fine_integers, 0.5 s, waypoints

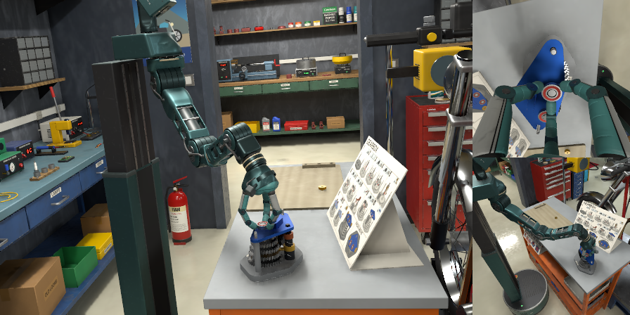R 534 -383 129, 0 0 -100, -90 44 0, 31, tips 0 -23 152, 22 12 152, -20 12 152. Base. Camera 972 -1595 633, -37 90 -24, 93 36 -9
53416,-38287,12867,-16572,26677,-14,3128,0,-2328,15154,2157,1245,15156,-2047,1182,15158,0,0,0

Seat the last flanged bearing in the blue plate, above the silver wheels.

53403,-38280,12725,-16569,26685,0,3384,0,-2386,15151,2220,1324,15156,-2213,1220,15152,-14,-1,-4
